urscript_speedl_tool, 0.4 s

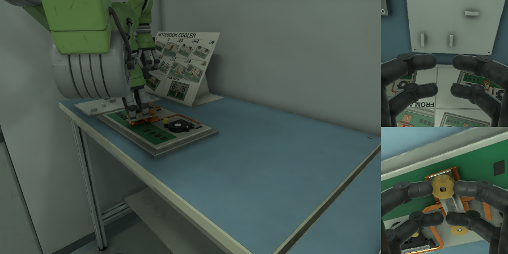R -158 244 670, 7 100 4, -40 -1 92, 19, tips 19 -19 131, 18 17 131, -18 9 127, -18 -9 128. L -186 178 1027, 0 100 0, -66 0 75, 15, tips 18 15 130, 18 -16 131, -18 -15 130, -18 15 130. Base. Camera 283, 0 39 92, 100 1 0

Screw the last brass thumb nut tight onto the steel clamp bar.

speedl(in_tool([0.014, -0.033, -0.001, 0.17, -0.01, 2.01]), a=5) # right
rq_move(246) # right
set_thumb([0.000, -0.002, 0.001]) # right
set_index([0.000, 0.005, 0.003]) # right
set_middle([0.000, 0.003, 0.003]) # right
set_ring([0.000, -0.005, 0.003]) # right
speedl(in_tool([0.000, 0.000, 0.000, 0.00, 0.00, 0.00]), a=5) # left
rq_move(224) # left
set_thumb([0.000, 0.000, 0.000]) # left
set_index([0.000, 0.000, 0.000]) # left
set_middle([0.000, 0.000, 0.000]) # left
set_ring([0.000, 0.000, 0.000]) # left
set_base([0.000, 0.000, 0.000])
